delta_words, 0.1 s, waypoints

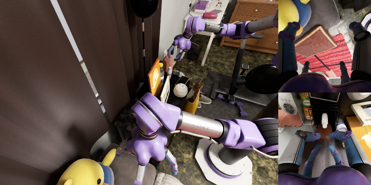R 239 608 932, -30 94 17, -92 -25 -30, 46, tips 0 -33 179, 33 0 179, 0 33 179, -33 0 179. L -10 561 155, -8 98 -18, 27 20 94, 195, tips 0 110 179, 110 0 179, 0 -110 179, -110 0 179. Camera 1568, -4 74 67, 100 6 0

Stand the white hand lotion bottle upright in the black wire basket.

R right 7 up 24 near 4 tipaway 0 open 1t500500501i500500500m500500500r500500500 L right 0 tipaway 1 tipright 1
